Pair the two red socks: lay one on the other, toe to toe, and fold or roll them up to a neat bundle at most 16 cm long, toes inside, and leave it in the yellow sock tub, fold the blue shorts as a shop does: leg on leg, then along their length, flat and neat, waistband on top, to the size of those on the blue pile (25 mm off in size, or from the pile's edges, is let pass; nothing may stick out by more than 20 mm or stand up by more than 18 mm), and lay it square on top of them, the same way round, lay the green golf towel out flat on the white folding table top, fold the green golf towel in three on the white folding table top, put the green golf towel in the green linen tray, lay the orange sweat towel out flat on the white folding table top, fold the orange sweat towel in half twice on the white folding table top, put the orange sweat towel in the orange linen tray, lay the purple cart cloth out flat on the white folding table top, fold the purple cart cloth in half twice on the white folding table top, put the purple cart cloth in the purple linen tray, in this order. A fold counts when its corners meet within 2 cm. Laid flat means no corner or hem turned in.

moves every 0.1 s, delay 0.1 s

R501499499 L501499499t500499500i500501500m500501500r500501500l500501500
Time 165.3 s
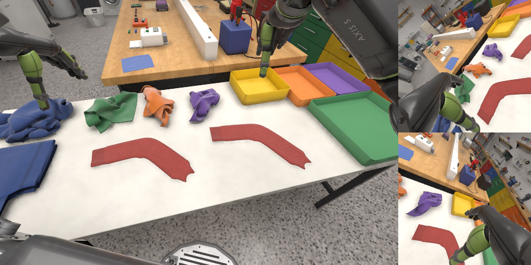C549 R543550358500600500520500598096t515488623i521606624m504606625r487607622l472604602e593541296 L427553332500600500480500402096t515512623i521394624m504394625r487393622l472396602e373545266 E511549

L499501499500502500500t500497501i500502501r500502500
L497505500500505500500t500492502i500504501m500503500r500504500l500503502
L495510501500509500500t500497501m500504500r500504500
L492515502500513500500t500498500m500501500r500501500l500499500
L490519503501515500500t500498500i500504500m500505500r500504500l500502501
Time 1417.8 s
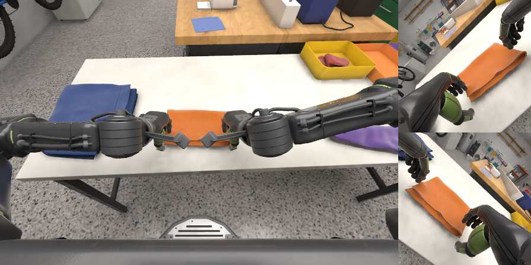C555 R525605321500600507486493599046t515516625i521577625m504577625r487578622l472580609e604545302 L476605321500600507487507401045t515483624i521423625m504423625r487423622l472420609e396568295 E500555

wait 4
L501499505501500499500
L501499511504500499500
L501499517506500499500
L501500520506500499500
L501501521507500499500
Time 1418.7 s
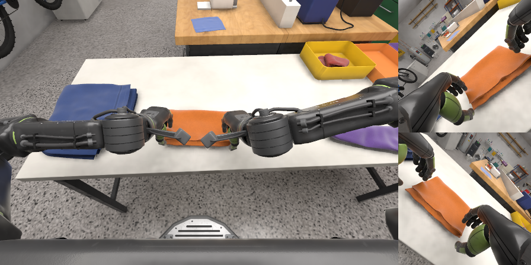C555 R525605321500600507486493599046t515516625i521577625m504577625r487578622l472580609e604545302 L477605327502599513487513402045t515483624i521423625m504423625r487423622l472420609e396568294 E500555

L501501520507500499500
L501502519506499499500
L501502517504499499500
L500503515502500499500
L500505513
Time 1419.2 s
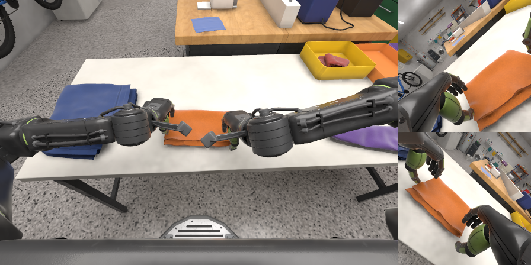C555 R525605321500600507486493599046t515516625i521577625m504577625r487578622l472580609e604545302 L477607338503597522488523403045t515483624i521423625m504423625r487422622l472420609e396570294 E500555

L500510510501500500500e501502501
L500514506
L500511504
L500507502
L500504500
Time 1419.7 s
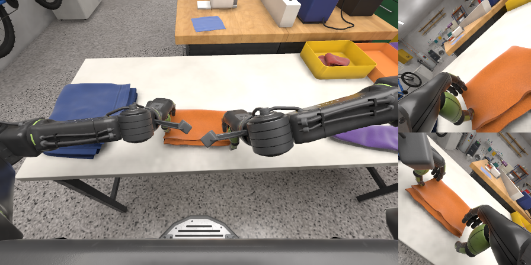C555 R525604321500600507486493599046t515516625i521577625m504577625r487578622l472580609e604544302 L477612343503597523488523404045t515483624i521423625m504423625r487422622l472420609e396571293 E500555

hold
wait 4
L501500499
hold
L500500500
L500500500
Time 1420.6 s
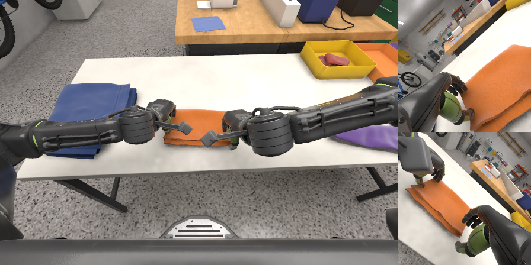C555 R525604321500600507486493599046t515516625i521577625m504577625r487578622l472580609e604544302 L477613343503597523488524404045t515483624i521423625m504423625r487422622l472420609e396572293 E500555

L500501499
hold
L500500499
L500500499
hold
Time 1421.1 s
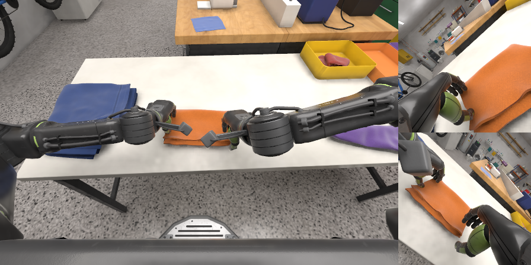C555 R525604321500600507486493599046t515516625i521577625m504577625r487578622l472580609e604544302 L477614343503597523488524404045t515483624i521423625m504423625r487423622l472420609e396573293 E500555

L500501499
hold
L500500499
L500500499
hold
L500501500t500501500
L500499499
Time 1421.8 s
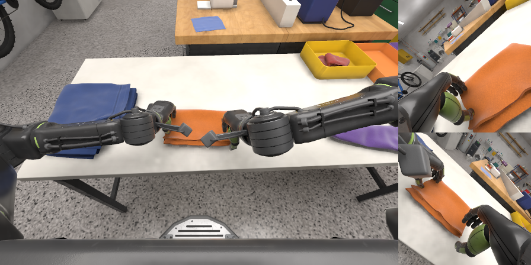C555 R525604321500600507486493599046t515516625i521577625m504577625r487578622l472580609e604544302 L477615343503597523488524404045t515483624i521423625m504423625r487422622l472420609e396573293 E500555

Lt499501501
hold
hold
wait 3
L500499498
L500499497
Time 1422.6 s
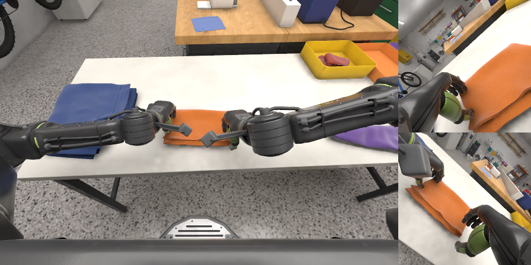C555 R525604321500600507486493599046t515516625i521577625m504577625r487578622l472580609e604544302 L477615343503597523488524404045t515483625i521423625m504423625r487422622l472420609e396573293 E500555

L500500496
L500500496t500502499
L500499496
L500499497
hold
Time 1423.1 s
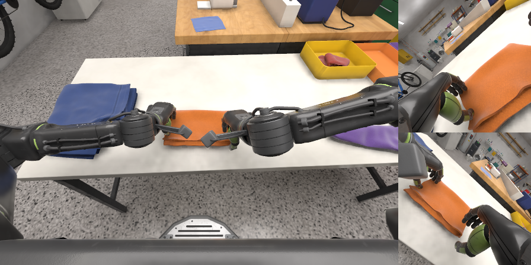C555 R525604321500600507486493599046t515516625i521577625m504577625r487578622l472580609e604544302 L477615341503597523488524404045t515483624i521423625m504423625r487423622l472420609e396573293 E500555

L500499498t501502500
hold
hold
hold
L500496499t500501501
L500493499
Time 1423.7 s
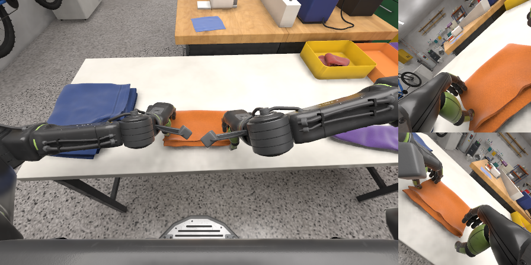C555 R525604321500600507486493599046t515516625i521577625m504577625r487578622l472580609e604544302 L477615341503597523488523404046t515484624i521423625m504423625r487423622l472420609e396573292 E500555

L500492499
L500493498501500500500t500499500r500504500l500504500
L500496495502500500500t500494499i500502500m500501500r500505500l500506500
L500498491503500500500i500504500m500504500r500504500l500504500
L500500486505500499500t500499500i500501500m500501500r500502500l500502500
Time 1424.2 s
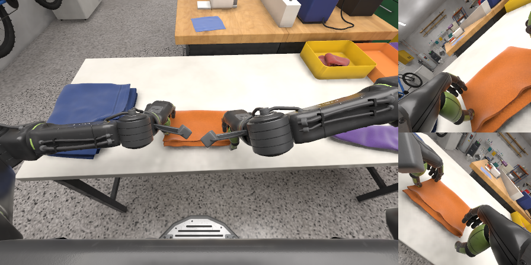C555 R525604321500600507486493599046t515516625i521577625m504577625r487578622l472580609e604544302 L477612340503597525488525404044t515482624i521424625m504423625r487426622l472425609e396573293 E500555

L500500482506500499500t500496500i500502500m500501500r500502500l500502500
L500500480506500499500i500504500m500504500r500503500
L501500481507500499500r500504500l500504500
L501502484506500500500t500496500i500504500m500505500
L501502488504500500500t500501500i500499500m500499500r500503500l500504500e500505497
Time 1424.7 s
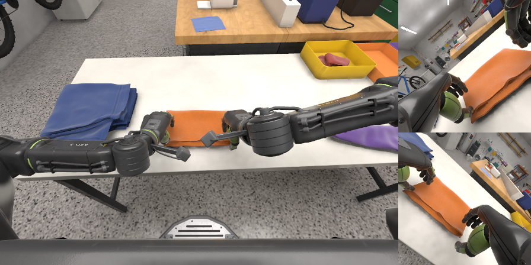C555 R525604321500600507486493599046t515516625i521577625m504577625r487578622l472580609e604544302 L477612331505593536488537408034t515478624i521429625m504429625r487430622l472428609e395577289 E500555

L501503492502500500500t500495499i500502500m500501500r500503500e500502499
L500505496501500500500t500498500i500502500m500502500r500500499l501500500
L500508498t500495500m500502500r500502500l500502500
L500509499t501490498i500505499m500503499r500502500l500502500
L500507500t500498500i500501500m500501500r500503500l500503500
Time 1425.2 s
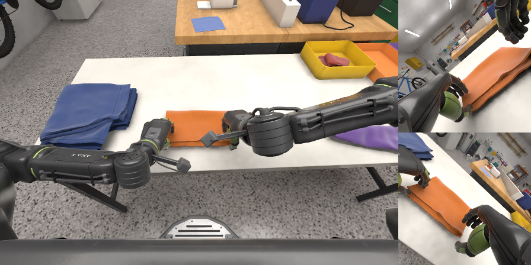C555 R525605321500600507486493599046t515516625i521577625m504577625r487578622l472580609e604544302 L477616328505592539488539409027t515473624i521431625m504431625r487433621l472431609e395580287 E500555

L500505500t500494499i500504500m500503500r500503500l500503500
Lt499506502i500498501m500500501r500497500l500497500
Lt499506501
L500499499t499508501
Lt500507501
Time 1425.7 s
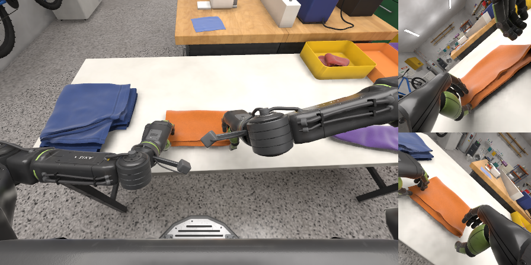C555 R525605321500600507486493599046t515516625i521577625m504577625r487578622l472580609e604544302 L477618329505592539488539409024t515472624i521432625m504432625r487432622l472430609e395581287 E500555

hold
Lt500504501
hold
hold
L500500499t500502500
L500501499t500501500
L500501499499500500500
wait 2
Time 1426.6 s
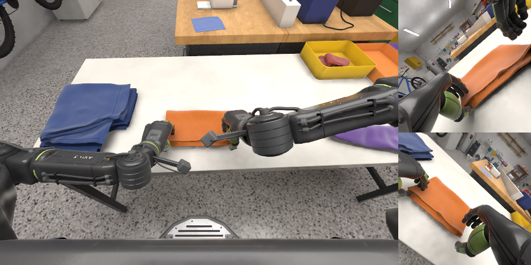C555 R525605321500600507486493599046t515516625i521577625m504577625r487578622l472580609e604544302 L477618328505592538488538408028t515475624i521432626m504432625r487432622l472430609e395581287 E500555

L500500499501500500500t501500500i500501500m500501500r500501500l500501500
L499501498503500500500r500503500l500503500
L499501497504500500500t501493499i500504499m500502499r500506500l500506500
L500500496504500499500t501487497i500507498m500504499
L500500496505500499500t501484496i500509498m500505499r500504500
L499500496506500499500t501487496i500507498l500502500
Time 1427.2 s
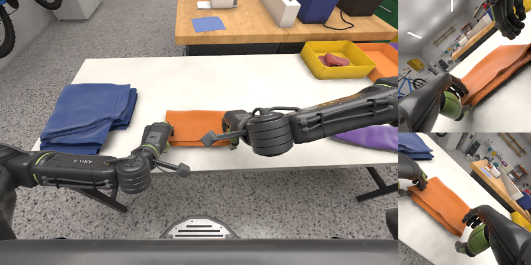C555 R525605321500600507486493599046t515516625i521577625m504577625r487578622l472580609e604544302 L477618328506591542488542410019t516469623i521435625m504434625r487437622l472435609e394582286 E500555

L499500496505500499500t501491497i500506499m500504499r500502500l500502500
L500500497504500500500i500505499m500504499r500503500l500503500
L500500498503500500500
L500500498502500500500r500502500l501503500
Lt500497500r500502500
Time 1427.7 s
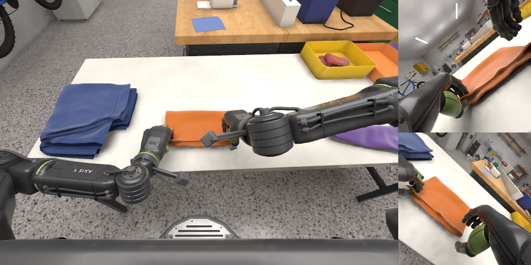C555 R525605321500600507486493599046t515516625i521577625m504577625r487578622l472580609e604544302 L477618327506587549489550414002t517458620i521441624m504440624r487441622l472438609e394585283 E500555

Lt500499500i500503499
Lt499501501i500503500m500500501r500502500l500501500
Lt499502501i500502500l500501500
L500498499t499502501
L500497499m500501500r500501500l500502500
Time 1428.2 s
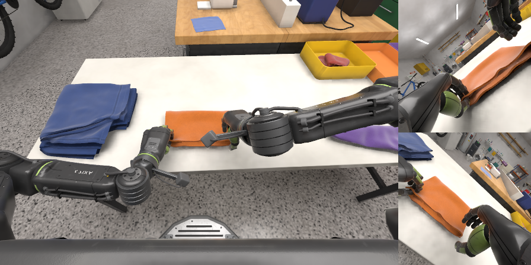C555 R525605321500600507486493599046t515516625i521577625m504577625r487578622l472580609e604544302 L477619327506586550489550414003t516459621i521441624m504440624r487443622l473441609e394585283 E500555

L500495499r500501500
L500495499
L500496498t500501501r500501500e500497503
L500497495
L501498493
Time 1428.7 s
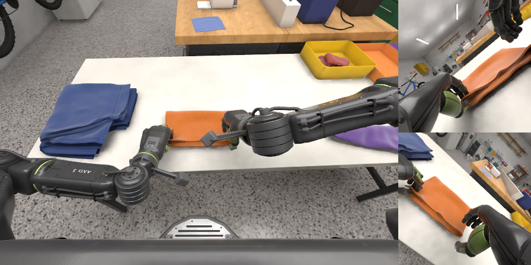C555 R525605321500600507486493599046t515516625i521577625m504577625r487578622l472580609e604544302 L477617326506586550489550414004t516460622i521442624m504441624r488444622l473443609e394584284 E500555

L501499493t500501500i500501500r500501500l500501500
L500499495t500502500
Lt500502501i500500501
Lt500502501m500500501
L500499499t500502501
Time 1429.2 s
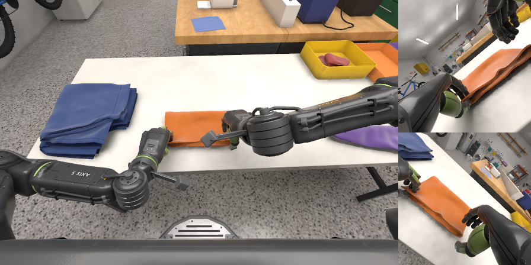C555 R525604321500600507486493599046t515516625i521577625m504577625r487578622l472580609e604544302 L477617324506586550489550414006t515463623i521442625m504441624r488445622l473444609e394585283 E500555

Lr500501500l500501500
Lm500501500
L500498498499500500500t500501500i500499500m500499500r500499500l500499500
L500498498497500500500t500505500i500496500m500496500r500492500l500493500
L500497498495500500500t500507500i500494500m500494500l500491500
L499497498494500501500i500494500m500494500r500491500l501492500
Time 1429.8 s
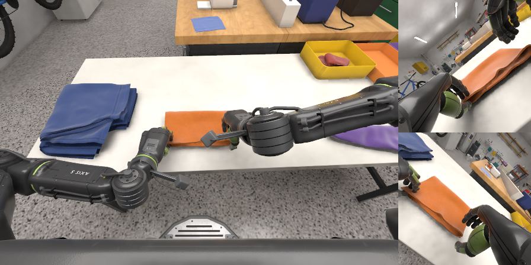C555 R525605321500600507486493599046t515516625i521577625m504577625r487578622l472580609e604544302 L477616323506588547489548413012t515467624i521440625m504439625r487442622l472441609e394584284 E500555

L499497498492500501500t500507500i500493500m500493500r500490500l500491500
L499497498492500501500l500492500
L499498498493500501500t500506500i500494500m500494500r500493500l500492500
L500498498494500501500t500505500i500495500m500495500r500495500l500494500
L500498498495500501500m500497500
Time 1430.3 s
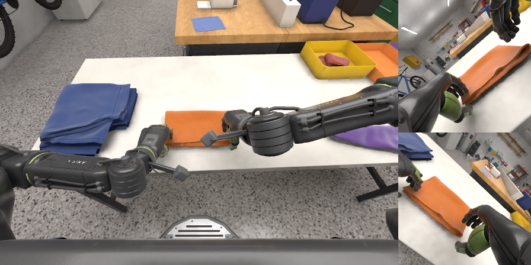C555 R525605321500600507486493599046t515516625i521577625m504577625r487578622l472580609e604544302 L476616322505594535488535407031t515476624i521430625m504430625r487430622l473428609e394581285 E500555

hold
L500499499499500500500
hold
hold
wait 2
L500497500497500501500t500502501i500499500m500499500r500499500l500499500
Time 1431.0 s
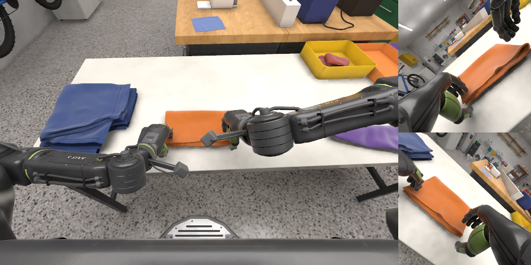C555 R525604321500600507486493599046t515516625i521577625m504577625r487578622l472580609e604544302 L476616322504595531488531406036t515478624i521428625m504428625r487427622l473425609e394580286 E500555

L499494500494500501500t500503501i500497500m500497500r500497500l500497500
L500491501491500501500e501487510
L500489503490500502500t500503500i500496500m500496500r500496500l500496500e502484511
L499488504490500502500e501485509
L498486504492501501500t500504500i500497500m500497500r500497500l500497500
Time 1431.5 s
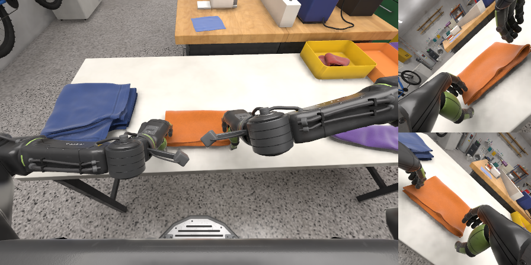C555 R525605321500600507486493599046t515516625i521577625m504577625r487578622l472580609e604544302 L476613323502598519487519403042t515481625i521425625m504425625r487424622l473422609e395576290 E500555

L498485504493505501500
L498483505494509501500i500498500m500498500r500498500l500498500
L497484505496510501500
L497486504498510500500
L498489503499508500500
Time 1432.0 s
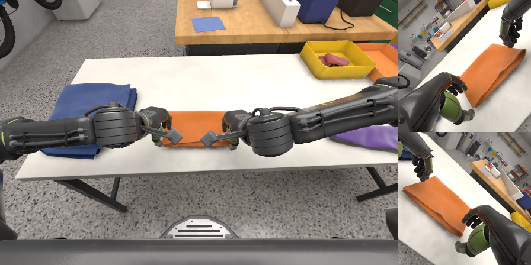C555 R525605321500600507486493599046t515516625i521577625m504577625r487578622l472580609e604544302 L475605325501600506476506403049t515485625i521421625m504421625r487421622l472419609e392568291 E500555

L499492502499506500500
L500496501500503500500
hold
hold
hold
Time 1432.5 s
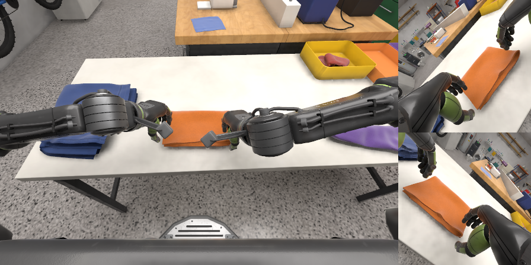C555 R525605321500600507486493599046t515516625i521577625m504577625r487578622l472580609e604544302 L474602326502600505467505406049t515485625i521421625m504421625r487420622l472419609e389565289 E500555

B496499500
B486497502
B472493504
B459490505
B449488505
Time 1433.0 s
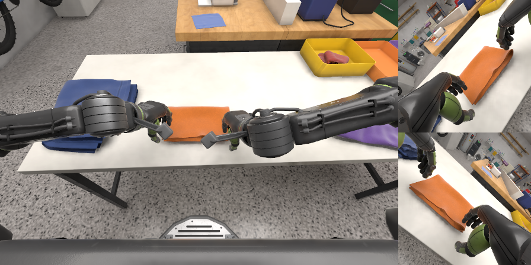C555 R525605320500600506486494599046t515516625i521577625m504577625r487578622l472580609e604544302 L474603325502600504467505406049t515485625i521421625m504421625r487420622l472418609e390565289 E500555

B445487506
B446487506
B451488506
B460490505
B473493503
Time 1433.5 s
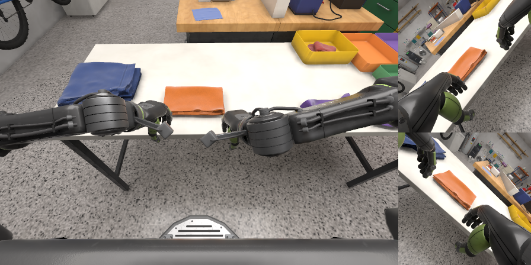C554 R525604322500600507486493599046t515516625i521577625m504577625r487578622l472580609e604545304 L474602327502600505467506406049t515485625i521421625m504421625r487420622l472419609e389565290 E500555

B487497501
hold
hold
hold
hold
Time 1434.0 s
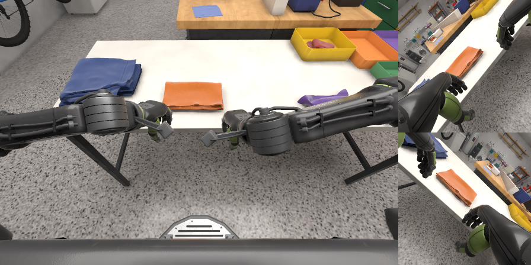C555 R525605321500600507486493599046t515516625i521577625m504577625r487578622l472580609e604544301 L474602326502600505467505406049t515485625i521421625m504421625r487420622l472418609e390565288 E500555

hold
hold
hold
hold
L501498505500503500500t500502500i500498500m500498500r500498500l500498500
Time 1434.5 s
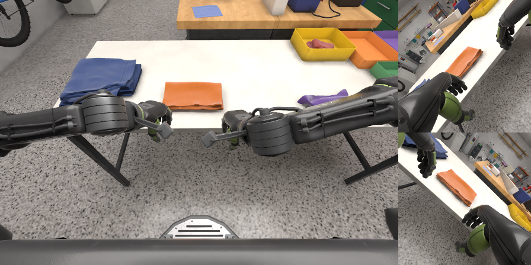C555 R525605321500600507486493599046t515516625i521577625m504577625r487578622l472580609e604544302 L474602326502600505467505406049t515485625i521421625m504421625r487420622l472419609e389565289 E500555

L502497510500506500500t500505500i500495500m500495500r500495500l500495500
L504496516500508500500
L505496521500510500500t500505500i500496500m500495500r500495500l500496500
L506496525500513500500t500505500i500496500m500495500r500495500l500497500
L507496527500514500500t500506500i500495500m500495500r500495500l500495499
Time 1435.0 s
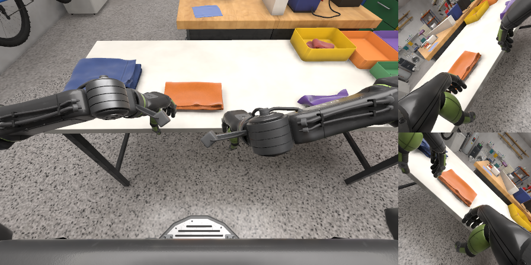C555 R525605321500600507486493599046t515516625i521577625m504577625r487578622l472580609e604544302 L476601335502600504454505411060t515490625i521416625m504415625r487415622l472413609e390564290 E500555

L507496527500513500500t500506500i500494500m500495500r500495500l500495499
L508497527500513500500t500506500i500494500m500495500r500495500l500495498
L508498527500514500500t500505500i500495500m500495500r500495500
L509498526500514500500t500506500i500495500m500494500r500494500l500495498
L510498526500514500500r500496500
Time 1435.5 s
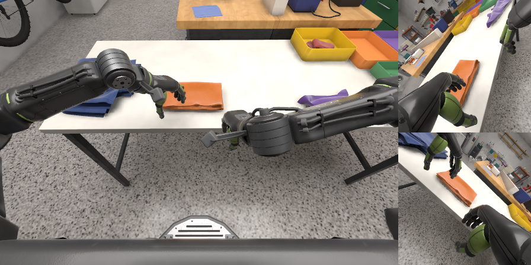C555 R525605321500600507486493599046t515516625i521577625m504577625r487578622l472580609e604544302 L480600350503600502432503426076t515499625i521407625m504408625r487407622l473408608e395562295 E500555

L511498527500514500500t500505500i500495500m500495500r500495500l500494497
L513499529501516500500
L515501531501517501500t500504500i500495500m500495500r500495500l500496498
L516502532500517501500
L517503532500517501500t501504499i500496500m501496500r500496500l499494497
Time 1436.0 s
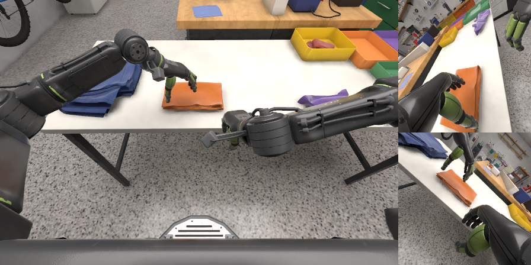C555 R525605321500600507486493599046t515516625i521577625m504577625r487578622l472580609e604544302 L487600366502600501414502449091t514506625i522400625m503401625r487400622l473403606e407562304 E500555

L517504531501517500500
L516504528501516500500t500503499i499498500m500497500r500497500l499496498
L513505524501514501500m500498500
L510506519501511501500i500499500m500498500
L506508512501507500500t500501500
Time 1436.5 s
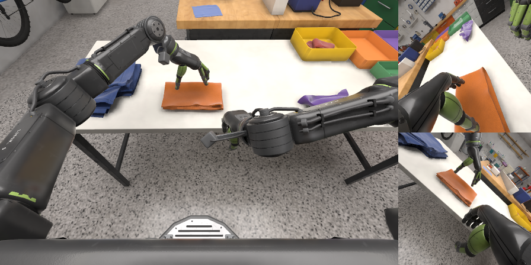C555 R525605321500600507486493599046t515516625i521577625m504577625r487578622l472580609e604544302 L496604382502600500403502477096t515510624i521398625m504396626r487396622l472398603e431561314 E500555

L503511505501503500500
L500517501501501500500
L499522500
L499519499
L500513498
